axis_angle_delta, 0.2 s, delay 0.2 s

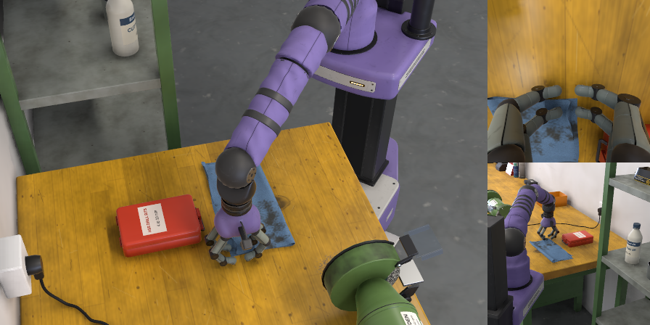R 734 85 5, 3 2 -100, 73 -68 1, 17, tips 18 -17 131, 18 16 130, -18 17 131, -18 -17 131. Camera 1510 580 1201, -60 -37 -71, -52 86 -1

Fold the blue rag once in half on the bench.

position: 1.5 -0.7 -0.1; rotation: -0.82 -0.46 -0.35 1.8; gripper: 1.7; thumb: 0.0 0.0 0.0; index: 0.0 0.1 0.0; middle: 0.0 0.0 0.0; ring: 0.0 0.1 0.0
